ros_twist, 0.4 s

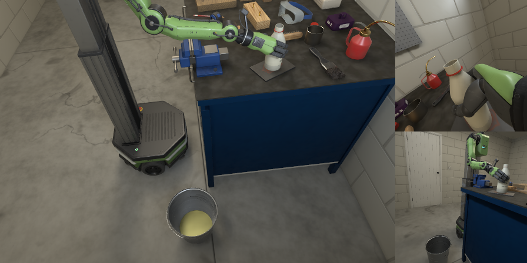R 708 -299 1006, 74 41 -53, 52 -85 6, 45, tips 16 14 123, 21 72 125, 4 77 125, -13 81 122. Camera 346 -1205 1644, -1 62 -78, 99 -9 -8

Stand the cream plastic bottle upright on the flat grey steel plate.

twist: {linear: {x: 0.000, y: 0.000, z: 0.000}, angular: {x: 0.00, y: 0.00, z: 0.00}}
gripper: {position: 0.053}
thumb: {thumb_x: -0.001, thumb_y: -0.059, thumb_z: 0.005}
index: {index_x: 0.000, index_y: 0.036, index_z: 0.003}
middle: {middle_x: 0.000, middle_y: 0.027, middle_z: 0.003}
ring: {ring_x: 0.000, ring_y: 0.021, ring_z: 0.000}
